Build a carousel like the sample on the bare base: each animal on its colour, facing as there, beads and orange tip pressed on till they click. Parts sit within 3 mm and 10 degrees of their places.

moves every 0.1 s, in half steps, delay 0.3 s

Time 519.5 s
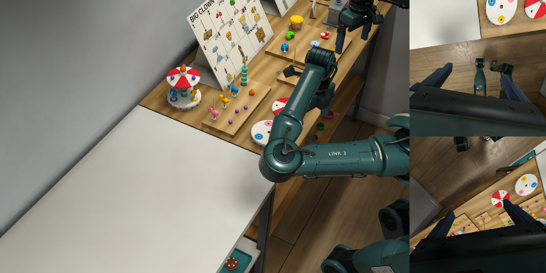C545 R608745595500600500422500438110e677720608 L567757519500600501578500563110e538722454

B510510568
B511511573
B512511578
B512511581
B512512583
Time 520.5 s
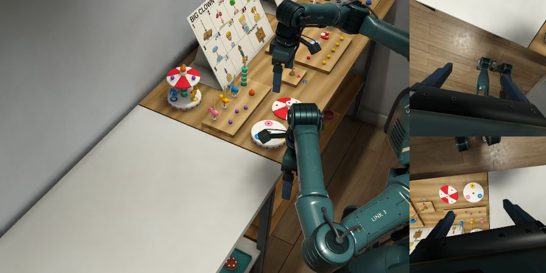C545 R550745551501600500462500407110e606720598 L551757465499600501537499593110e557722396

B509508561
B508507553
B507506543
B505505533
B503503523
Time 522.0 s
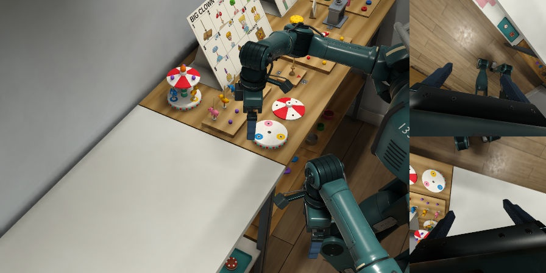C545 R526745509500600500495500400110e561720568 L557757427499600500504500600110e588722363

R477532620500566500460e554474586
R478534624500584500460e549498575
R481538619500594500460e544514564
R480538613500596500460
R479538609500596500500
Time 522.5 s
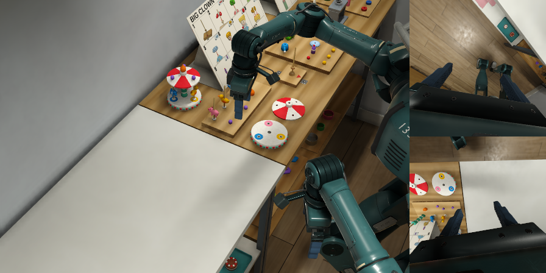C545 R522752533500600500460500408066e570713584 L557757428499600501504500600110e588722363

R479536611500596500500
R481538614500596500500
R484540615500594500500
R480544617502592499500
R476550614502588499500
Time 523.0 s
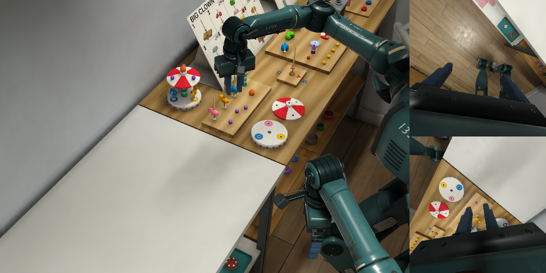C545 R517761562500600499404500472022e580718598 L557757427499600501504500600110e588722363

R480552602503570501500
R484552587501548502500
R491548560501524502500
R495544535500510500500
R497532514
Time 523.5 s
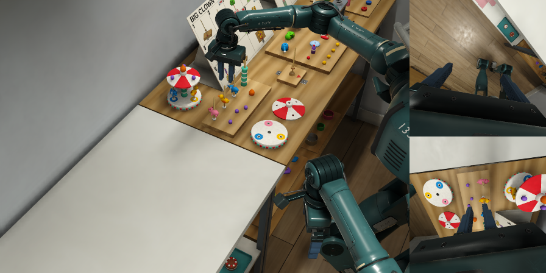C545 R512774591500600500410500545022e586723603 L557757428499600500504500600110e588722363

R499518503
R501508497
hold
hold
hold
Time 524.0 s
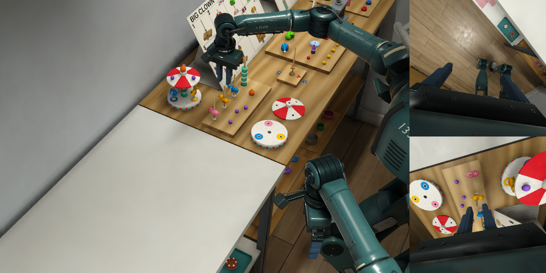C545 R511783598500600499414500551022e586727604 L557757427499600500504500600110e588722363

R500516500
R500532500
R500546500
R499550498
R501542497e502510499
R504530498e503504501
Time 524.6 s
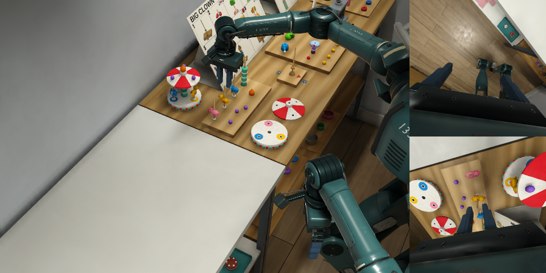C545 R511786598500600499414500551022e586728604 L557757427499600500504500600110e588722363

R504514498
hold
hold
R498500501500500500478
hold
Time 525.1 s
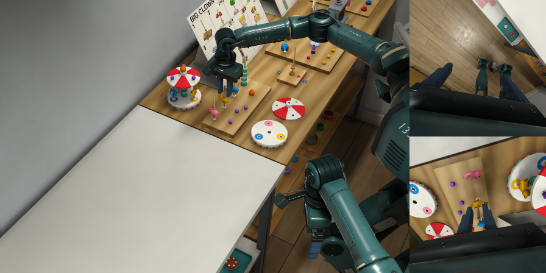C545 R512795597500600499414500551022e586731603 L557757428499600500504500600110e588722363

hold
hold
hold
hold
hold
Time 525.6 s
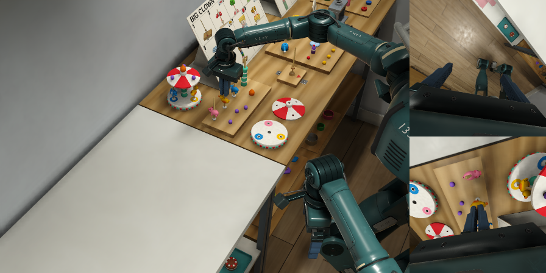C545 R512795597500600499414500551005e586731603 L557757427499600500504500600110e588722363

hold
R500486500
R503470497501502502500
R523456482501512502500
R548454465500526500500
R569460452499554498500
R581472446499578498500
R584484441499592498500
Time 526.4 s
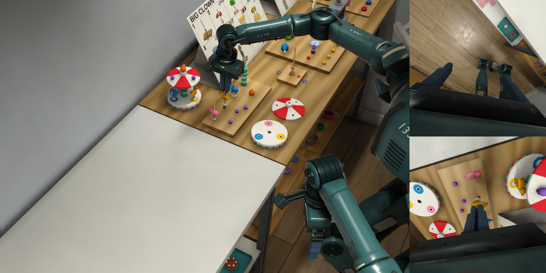C545 R513790596499600500416499554004e588729605 L556757427499600500504500600110e588722363

R580488438499594498500
R579494434499596498500
R579496434499596498500e532494515 Le500502500
R581498435497594499500e529494512
R579500436497590499500e524498510
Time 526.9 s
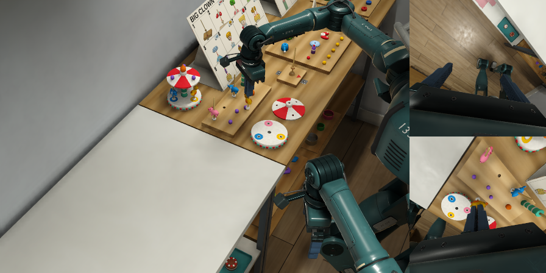C545 R533783582499600501467499594004e601727613 L557757428499600500504500600110e588722363

R574510438499570498500
R561520448499544498500
R536530467499522498500
R514536487
R504528498
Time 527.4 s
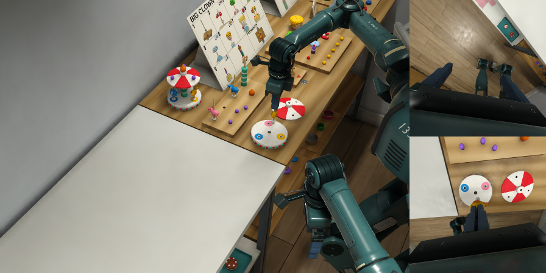C545 R553783565499600501543500590004e608726616 L557757428499600500504500600110e588722363

R500514500
hold
hold
hold
hold
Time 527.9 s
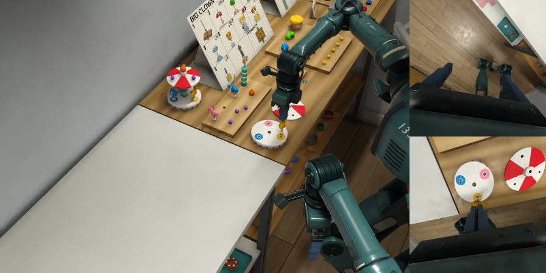C545 R557789561500600500552500586004e608728616 L557757428499600500504500600110e588722363

hold
R499504498
R499510498
R499512498
R500514500
R498518501
R498522501
R499516498
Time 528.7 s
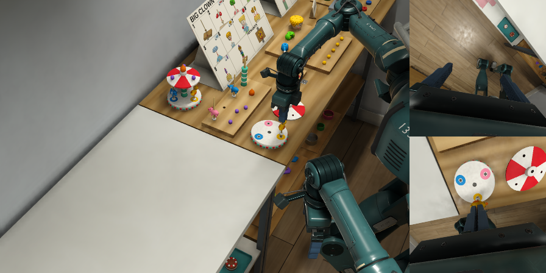C545 R557791560500600500551500586004e607729616 L557757427499600500504500600110e588722363

hold
R500504500
hold
R500504500500500500514
R500504500500500500513
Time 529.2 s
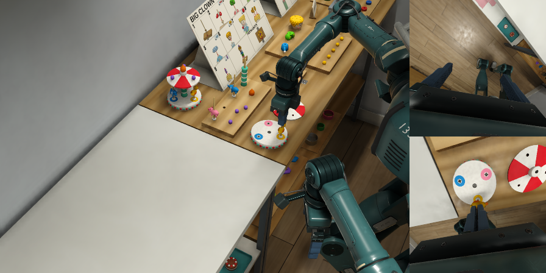C545 R557794560500600501551499586004e607730615 L557757427499600500504500600110e588722363

hold
hold
R500496500
R500484500
R500468500
R500454500
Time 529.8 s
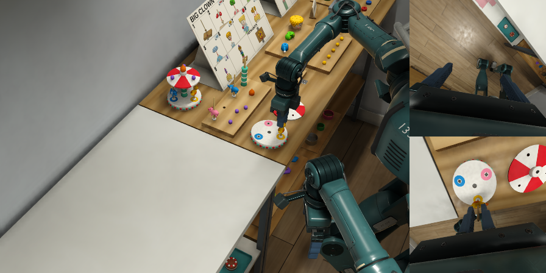C545 R557795560500600501551499586017e607730615 L557757427499600500504500600110e588722363

R496446502500502500505
R483446522500508500500
R466450549500522500500
R453464570500548500500
R445476580500572500500e507490501
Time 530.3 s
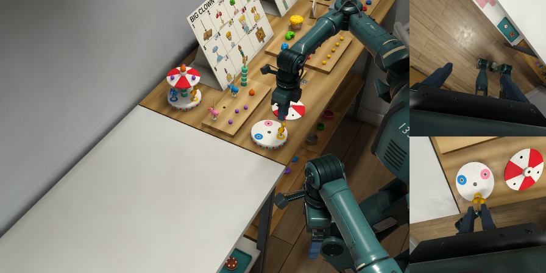C545 R557786560500600500552500586018e608728616 L557757427499600500504500600110e588722363

R444488584500584500500e504492500
R444494584500586500500e497494499
R442498585500588500500
R439498582502588499500
R439502582503590501500
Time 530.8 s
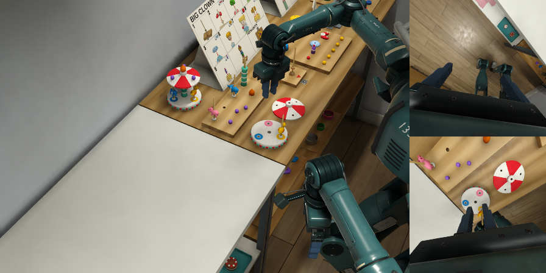C545 R544777580500600500589500545022e609725616 L557757427499600500504500600110e588722363

R441506581503586501500
R444508582501574502500
R447512575501558502500
R461520556503534501500
R475526534502514499500
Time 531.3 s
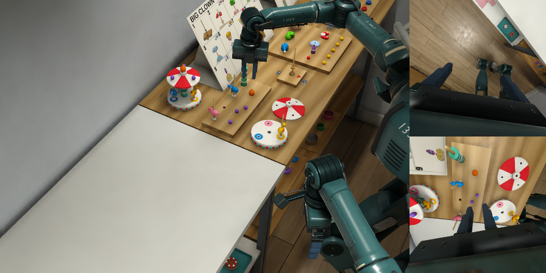C545 R530777600501600500597499475022e604725614 L557757427499600500504500600110e588722363

R487524516
R495516504
R500508500
R500504500501500502500
R500502500
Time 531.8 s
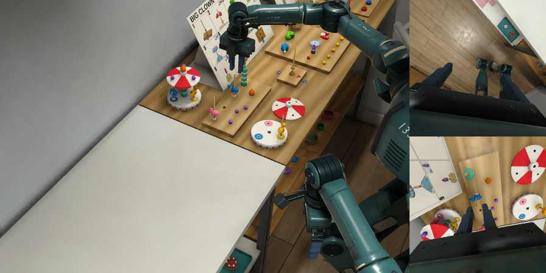C545 R521782613501600500586499448022e596727610 L557757428499600500504500600110e588722363

hold
hold
R497514499
R495530498
R496544500
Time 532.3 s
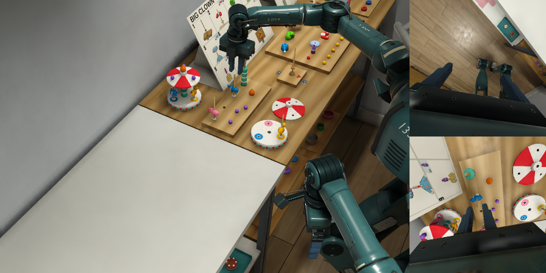C545 R521783613500600500586500449022e597727611 L557757427499600500504500600110e588722363

R496546502
R498538501
R498528501
R500516500
hold
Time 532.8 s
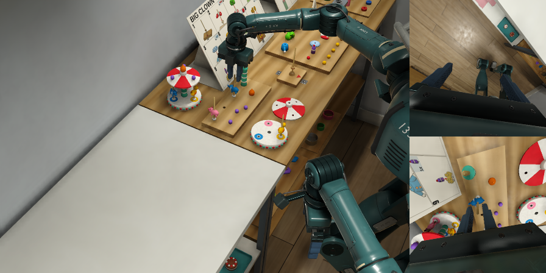C545 R520792613500600500586500449022e595730610 L557757428499600500504500600110e588722363

hold
R500498500500500500478
hold
hold
hold
hold
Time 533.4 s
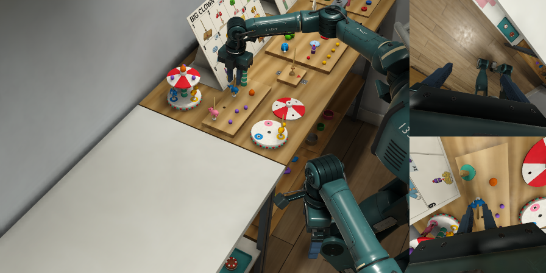C545 R520795613500600500586500449013e595731610 L557757427499600500504500600110e588722363

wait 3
R499486498
R500470494500496500500e501482502
R511462469500480500500
R524464444500458500500
R527472436500430500500
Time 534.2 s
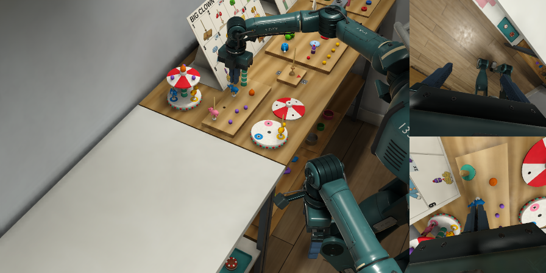C545 R520794613500600500586500449004e595731610 L557757428499600500504500600110e588722363

R524480438499410498500
R521488441499402498500
R522492443500398500500
R522494445500398500500
R522494445499398498500
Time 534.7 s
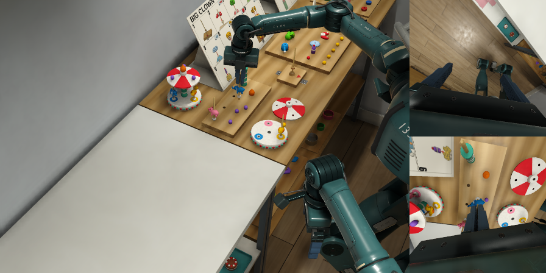C545 R525786600500600501600500493004e599727612 L557757427499600500504500600110e588722363

R520492444499400498500e498494501
R518492445500400500500e496494500
R520492444498398501500e497496497
R522494443499398498500e497498497
R522496443500398500500e493496494
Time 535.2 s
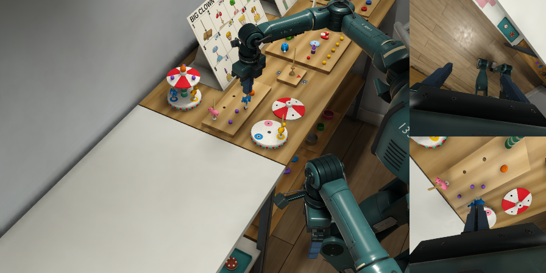C545 R530784585500600501566499575004e600727613 L557757428499600500504500600110e588722363

R523500441500402500500
R527508435499416498500
R528516432499434498500
R519526453500462500500
R506532478498486501500
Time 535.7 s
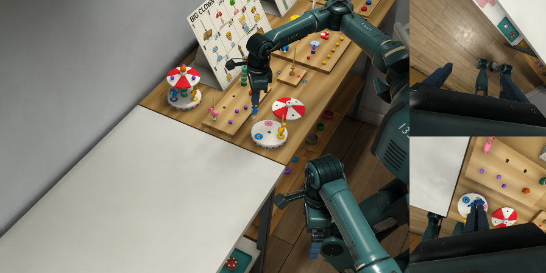C545 R536782570499600501481499598004e599726612 L557757427499600500504500600110e588723363

R500526496
R497514499
hold
hold
hold
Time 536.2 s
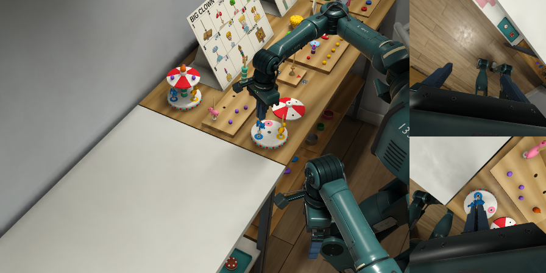C545 R539789560500600500451500587004e596729610 L557757428499600500504500600110e588723363

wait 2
R499504503
R499508503
R499512503
R499514503
R499520503
R500526500
